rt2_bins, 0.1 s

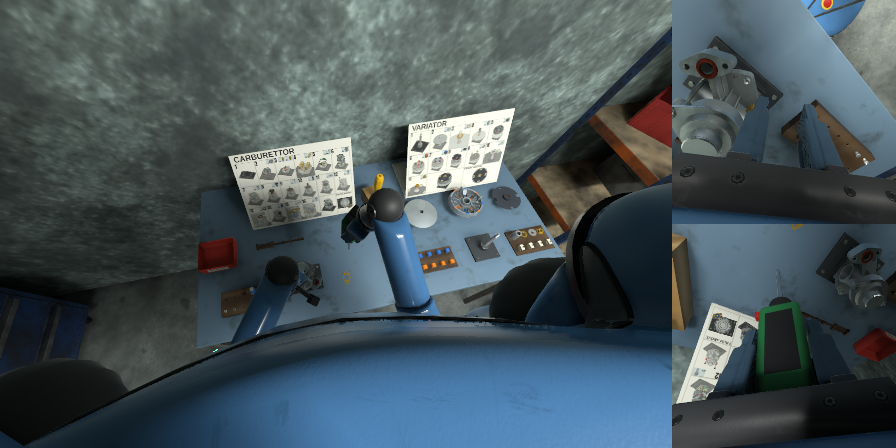R 401 -121 258, 25 21 -95, -65 76 0, 46. L 297 86 117, 2 5 -100, -56 83 3, 32. Base. Camera 91 -12 931, 45 -9 -89, -20 -98 0

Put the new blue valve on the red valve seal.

0 128 128 128 128 128 128 168 133 144 127 129 126 142 169 128 128 128
